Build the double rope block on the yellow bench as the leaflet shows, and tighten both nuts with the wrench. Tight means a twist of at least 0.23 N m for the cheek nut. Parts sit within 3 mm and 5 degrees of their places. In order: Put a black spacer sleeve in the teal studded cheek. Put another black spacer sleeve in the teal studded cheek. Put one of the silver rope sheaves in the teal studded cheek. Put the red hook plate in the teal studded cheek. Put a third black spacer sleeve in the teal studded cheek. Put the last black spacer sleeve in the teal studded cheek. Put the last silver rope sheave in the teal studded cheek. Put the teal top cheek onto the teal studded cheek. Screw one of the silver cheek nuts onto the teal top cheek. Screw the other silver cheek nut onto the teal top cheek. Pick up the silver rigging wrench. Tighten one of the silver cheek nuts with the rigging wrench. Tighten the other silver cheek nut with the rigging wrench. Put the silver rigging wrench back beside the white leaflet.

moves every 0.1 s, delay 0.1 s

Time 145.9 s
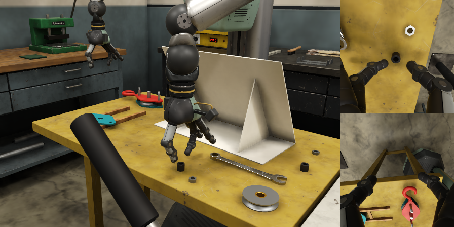C519 R423567613500600500568500573072t500454645i523603629m500544647r477602629e438467680 L508591435500600499431500427031t500526645i523401632m500476646r477398630e569480454

hold
hold
hold
L500501501
L500504502
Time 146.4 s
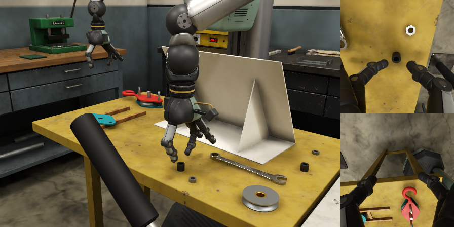C519 R423567614500600500568500573072t500454645i523603629m500544647r477602629e438467680 L508591436500600499431500427031t500526645i523401632m500476646r477398630e569480454

L501507502
L501509502
L500509503
L500509503
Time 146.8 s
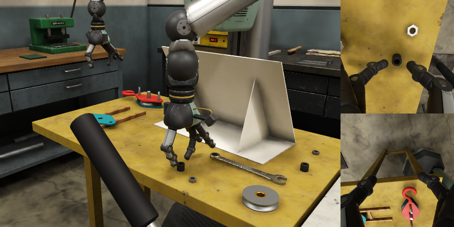C519 R423567614500600500568500573072t500454645i523603629m500544647r477602629e438467680 L508594436500600499431500427031t500526645i523401632m500476646r477398630e568481454

L500508502
L501507501500500501500
L501504501
L501502501
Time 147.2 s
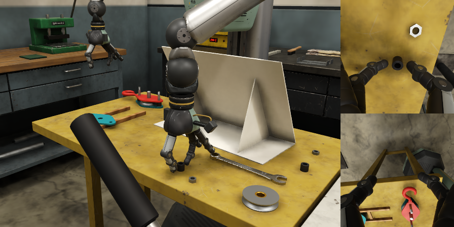C519 R423567614500600500568500573072t500454645i523603629m500544647r477602629e438467680 L508598437500600499431499427031t500526645i523401632m500476646r477398630e566483454

L500501502
hold
hold
hold
Lt500499500m500501500
